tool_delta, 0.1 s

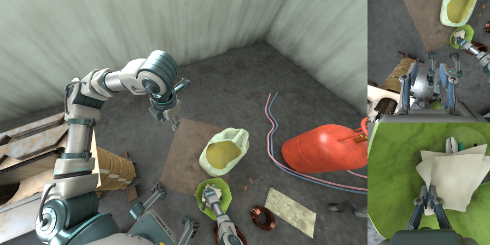R 176 1166 -61, 0 100 0, 91 0 -41, 4. L -52 398 206, 0 100 0, 75 0 -66, 48. Base. Camera 1226, 0 89 46, 100 0 0

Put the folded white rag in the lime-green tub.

R506507502500500500502 L500500500 B500500500
